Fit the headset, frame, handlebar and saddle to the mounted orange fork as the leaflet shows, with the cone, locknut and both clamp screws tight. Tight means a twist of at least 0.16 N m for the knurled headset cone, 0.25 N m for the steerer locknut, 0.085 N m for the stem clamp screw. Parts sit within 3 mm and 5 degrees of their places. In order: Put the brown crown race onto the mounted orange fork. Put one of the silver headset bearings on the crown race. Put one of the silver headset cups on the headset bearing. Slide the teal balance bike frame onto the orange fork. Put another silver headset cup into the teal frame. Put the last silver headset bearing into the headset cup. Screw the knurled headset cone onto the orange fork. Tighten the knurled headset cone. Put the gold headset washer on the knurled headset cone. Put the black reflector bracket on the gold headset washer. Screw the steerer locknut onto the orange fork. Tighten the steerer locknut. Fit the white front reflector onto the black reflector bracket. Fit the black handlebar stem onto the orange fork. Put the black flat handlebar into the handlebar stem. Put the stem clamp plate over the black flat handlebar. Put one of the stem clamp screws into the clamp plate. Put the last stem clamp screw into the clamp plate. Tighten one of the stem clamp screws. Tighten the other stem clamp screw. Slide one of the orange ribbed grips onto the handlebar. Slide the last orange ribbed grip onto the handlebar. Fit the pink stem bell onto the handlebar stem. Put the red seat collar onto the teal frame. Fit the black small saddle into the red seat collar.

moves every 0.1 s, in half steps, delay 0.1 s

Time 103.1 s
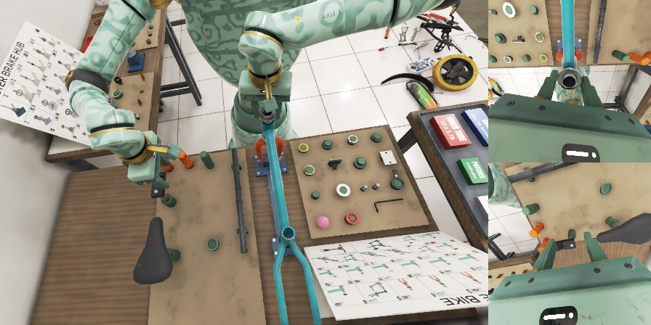C563 R432631309498600502511502401054e385597359 L500622341499600498401499516045e571554353

L499516502
hold
hold
hold
L500508500
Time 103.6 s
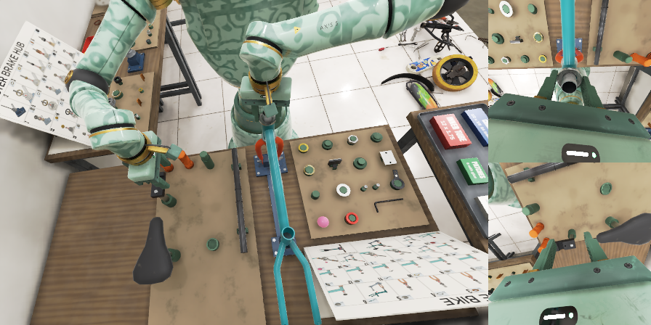C563 R432631309498600502511502401054e385597359 L500625341499600498401499516045e571558353

L500518500
L500514500
hold
hold
L500510500500500500515
hold
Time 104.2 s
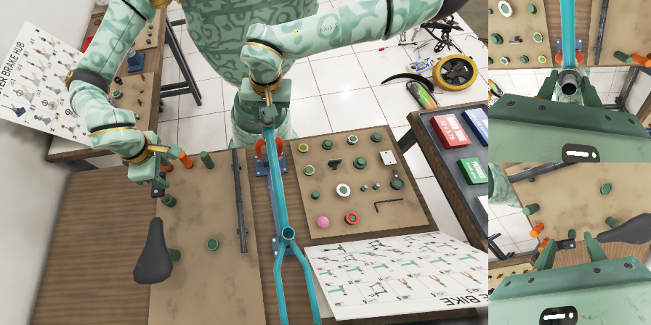C563 R432631309498600502511502401054e385597359 L500626341499600498401499516045e571559352

L500510500
hold
hold
hold
hold
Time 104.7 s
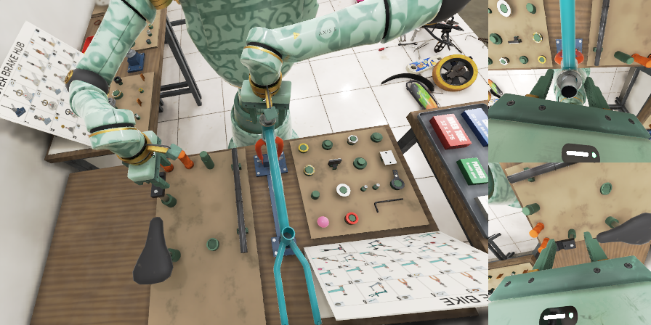C563 R432631309498600502511502401054e385597359 L500628341499600498401499516060e571560352

L500472500
L500444500
L502428501
L507430499
L536444492
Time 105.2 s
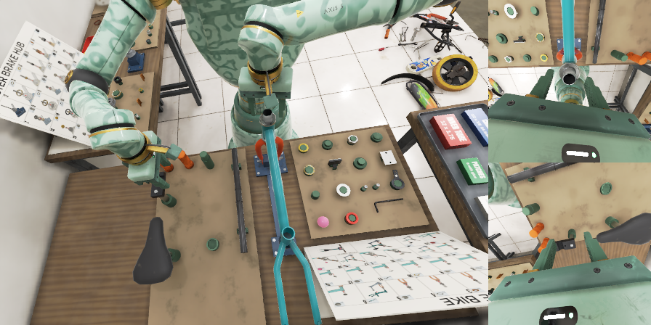C563 R432631309498600502511502401054e385597359 L500617341498600498401499516060e571553354

L567466483
L583492480
L582518482501500498495e569528523
L575542482
L565558484
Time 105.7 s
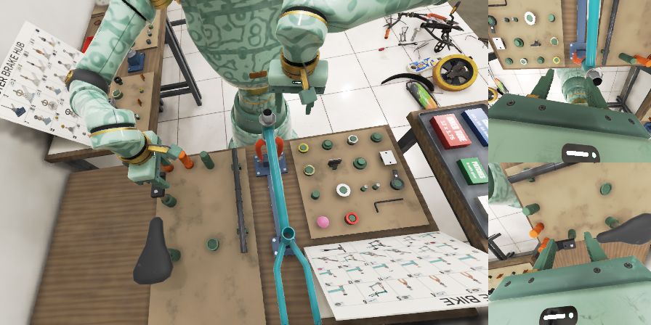C563 R432631309498600502511502401054e385597359 L518613336498600498401499516055e585551359

L554578487
L541592490
L531602493
L523604494
L520610497
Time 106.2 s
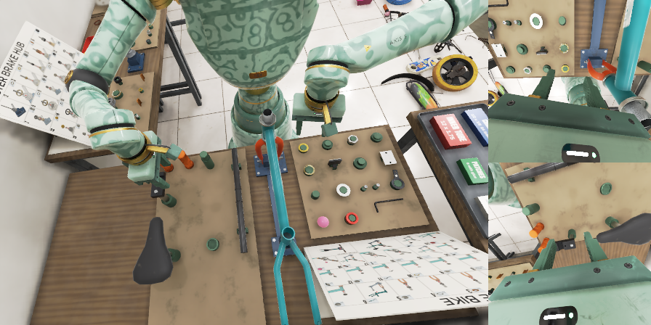C563 R432631309498600502511502401054e385597359 L530637333499600498401499516055e595567362

L515608497
L515610497
L513608496
L511606497
L511604497
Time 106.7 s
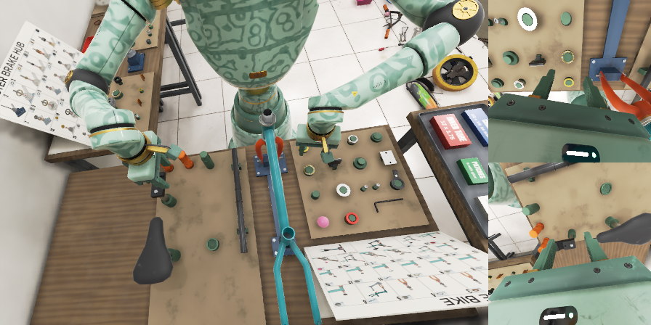C563 R432631309498600502511502401054e385597359 L534665332499600499401500516055e595585364

L505588498
L503570499
L500540500
hold
hold
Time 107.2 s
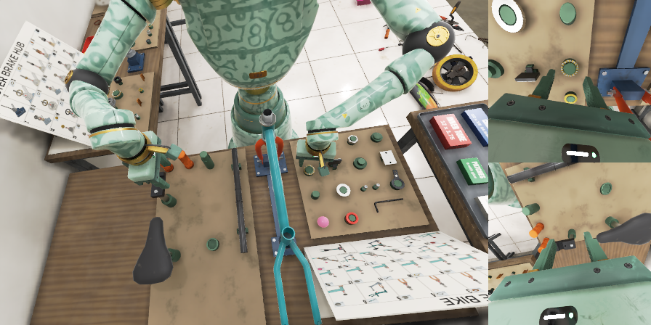C563 R432631309498600502511502401054e385597359 L535683332499600498401500516055e591597367

hold
hold
L500522500499500502500
L499544497
L500548500
L501536498
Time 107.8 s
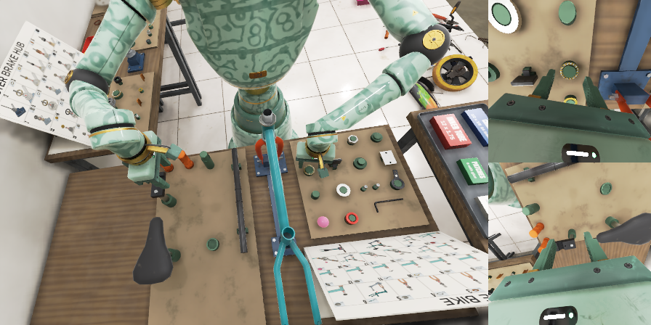C563 R432631309498600502511502401054e385597359 L535688331498600498401499516055e590600367

L499522502
hold
hold
hold
L500498500500500500460
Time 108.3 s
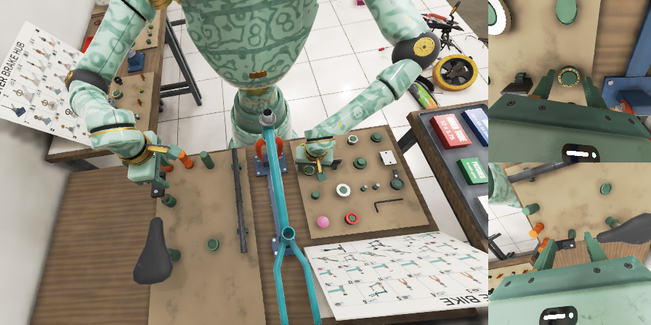C563 R432631309498600502511502401054e385597359 L535693331498600498401499516055e589603368

L500498500500500500460
L500500500500500500460
hold
hold
hold
L502482501
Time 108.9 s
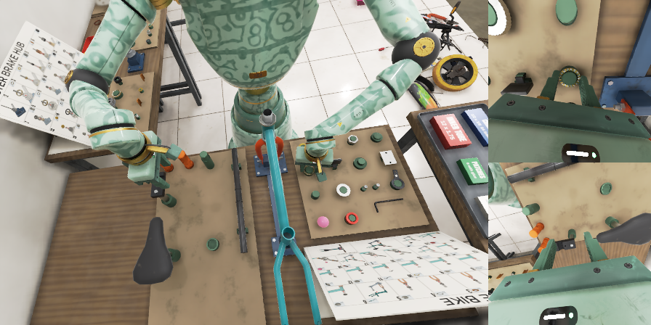C563 R432631309498600502511502401054e385597359 L535693331498600498401499516038e589603368

L502464501
L500450500
L497450501
L499468502
hold
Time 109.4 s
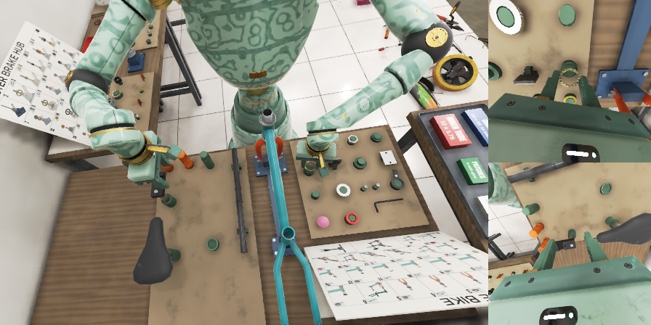C563 R432631309498600502511502401054e385597359 L535683331498600497401499516038e592599367

hold
L500498500
L499492502
L492464503
L487434504
L481412506
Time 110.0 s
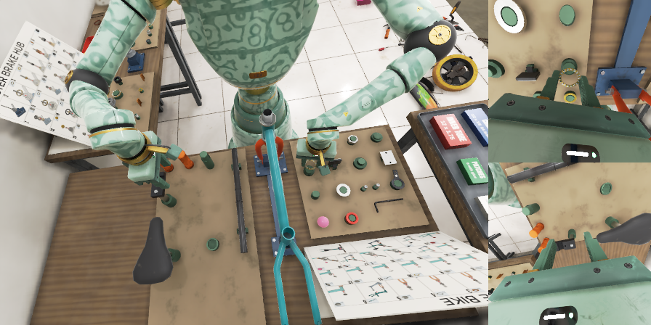C563 R432631309498600502511502401054e385597359 L535680331498600498401499516038e592596367

L478408507
L478410507
L478412507
L478404507
L476392508
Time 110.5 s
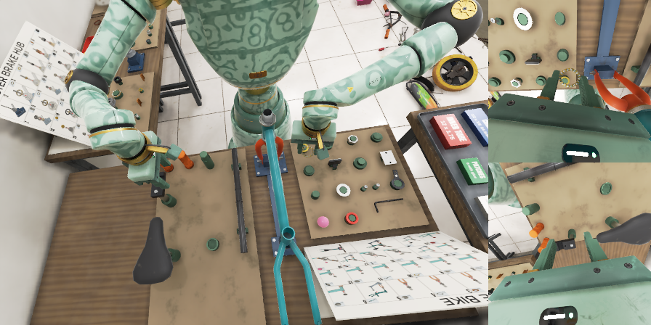C563 R432631309498600502511502401054e385597359 L530657333498600497401499516038e594583363

L473388509
L472388510
L469392511
L463390510
L455392513
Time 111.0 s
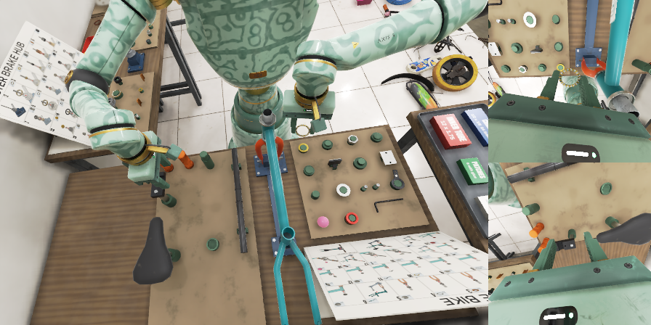C563 R432631309498600502511502401054e385597359 L523629335498600497401499516038e591564360

L444404516
L425434522
L415472526
L428510521
L455534513e460524481
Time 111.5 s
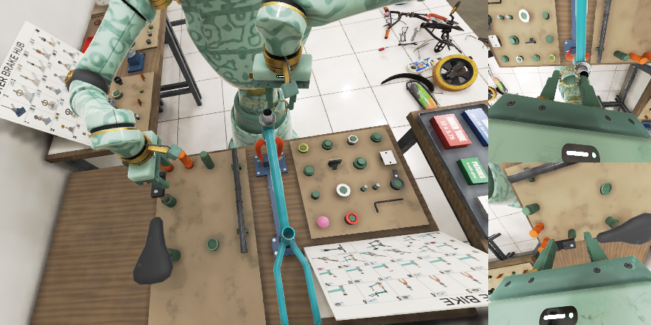C563 R432631309498600502511502401054e385597359 L506610339499600498401499516038e577548356

L481530506e486530488
Le496514495
hold
hold
hold
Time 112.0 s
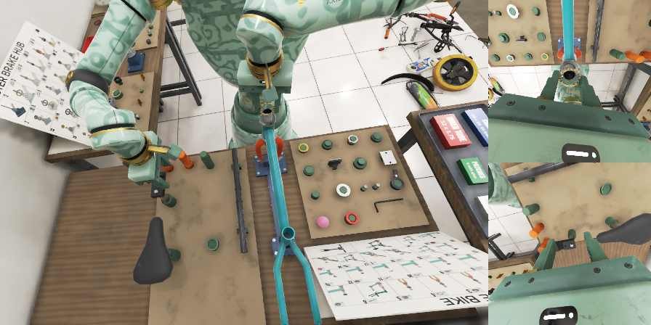C563 R432631309498600502511502401054e385597359 L500615341498600498401499516038e571551354

hold
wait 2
L502510501
L504520502501500498500
L502522501
L499516502
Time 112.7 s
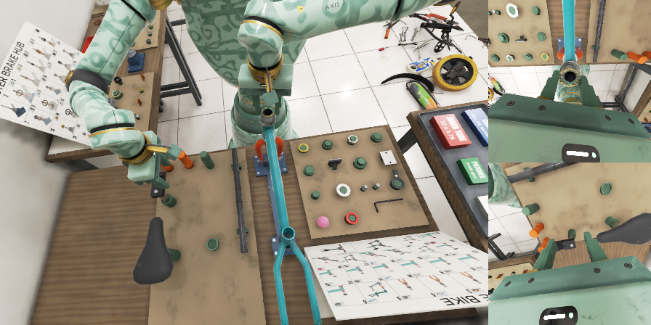C563 R432631309498600502511502401054e384597359 L501617341499600498401500516038e571553354

hold
L501502503
hold
hold
L500508500
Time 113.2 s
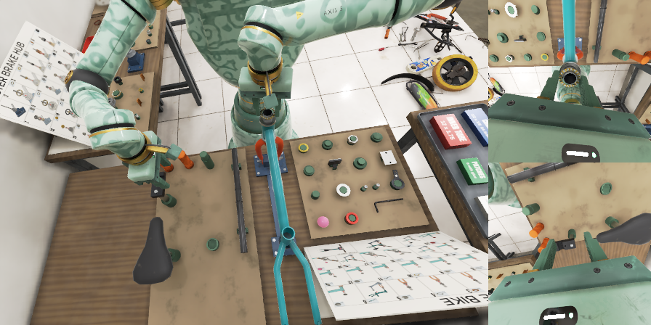C563 R432631309498600502511502401054e385597359 L501619341499600498401500516038e571554353

L500518500
L499524502
L499522502
hold
L502502501
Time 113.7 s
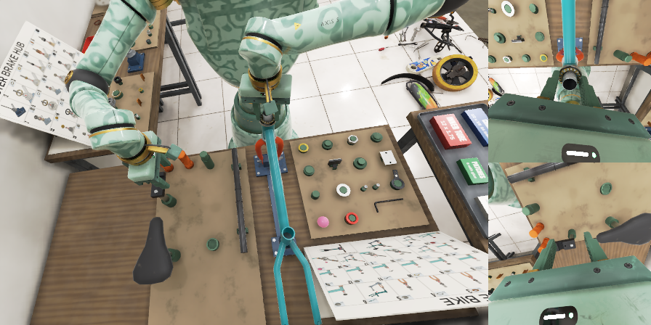C563 R432631309498600502511502401054e385597359 L500624341499600498401500516038e571557353

hold
hold
L499500502500500500514
L499500502500500500513
hold
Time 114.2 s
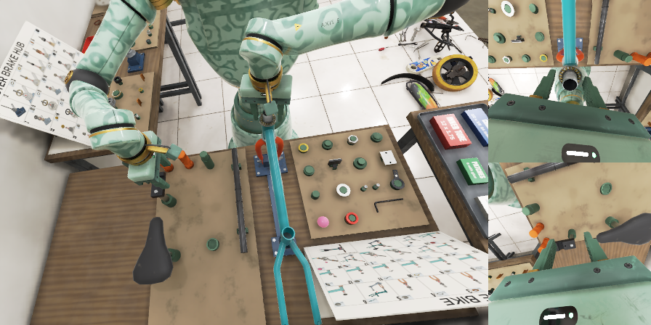C563 R432631309498600502511502401054e385597359 L501624341499600498401500516052e571557353

hold
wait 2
L500472500
L503444499500500500506
L513432493500498500500
L527438487500494500500
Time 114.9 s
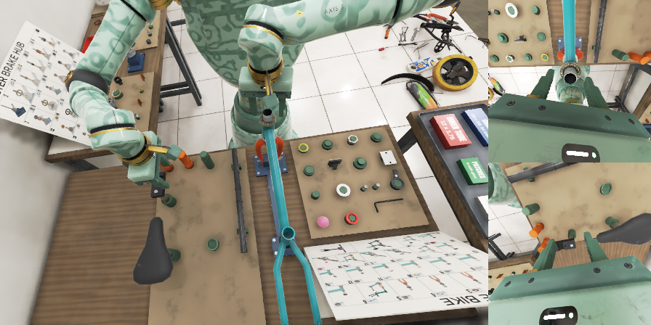C563 R432631309498600502511502401054e385597359 L501617341499600498401500516057e571553353

L557466473500486500500
L581494461500482500500
L581514461500482500500e566524521
L569524466500484500500
L568542468501482498500
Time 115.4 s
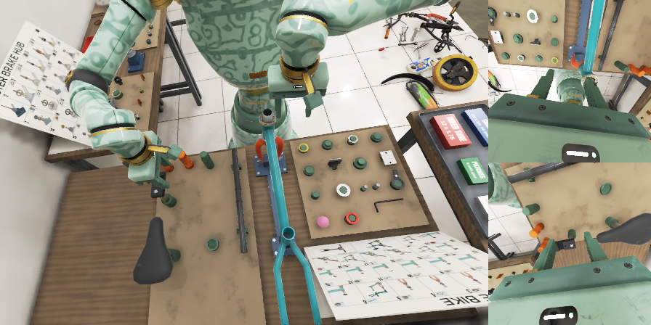C563 R432631309498600502511502401054e385597359 L518612333499600498400499503057e584550359

L571560467499478497500
L572574465498478499500
L568580465498478499500
L562586471500478500500
L558590471500478500500
